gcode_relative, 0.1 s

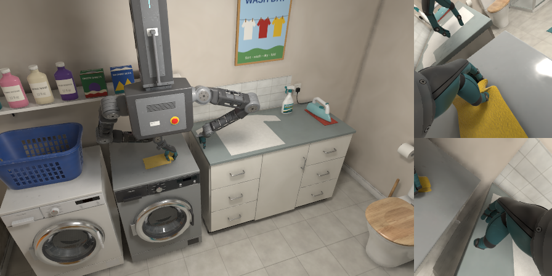R 270 -313 947, 1 -1 -100, 100 1 1, 54, tips 15 12 124, 21 81 125, 4 82 125, -13 82 122. L 269 -62 867, 0 12 -99, -3 99 12, 19, tips 16 -33 122, 21 -67 124, 4 -68 124, -12 -68 122. Base. Camera -1378 140 2166, 79 -23 -56, -29 -96 -1

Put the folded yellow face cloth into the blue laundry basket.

T1 G91 G1 X0.0 Y0.0 Z0.0 A0.0 B0.0 C0.0 S54.8
T2 G91 G1 X-0.1 Y1.3 Z-0.1 A0.6 B0.0 C0.0 S1.2
